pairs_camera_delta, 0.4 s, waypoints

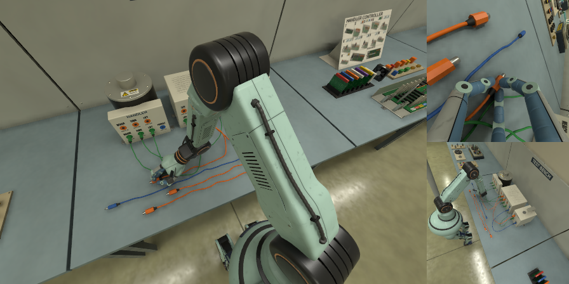R -231 153 687, -70 60 38, -62 -78 8, 12, tips 0 -14 147, 10 6 145, -14 11 148. Base. Head -22 55. Camera 669, 0 -57 -82

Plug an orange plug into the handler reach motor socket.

position x=-1 y=-6 z=-9 rotation rx=+0.0 ry=+0.1 rz=+0.2 grip=-12 thumb thumb_x=+0 thumb_y=+5 thumb_z=-2 index index_x=+0 index_y=+1 index_z=+0 middle middle_x=+6 middle_y=-6 middle_z=-3
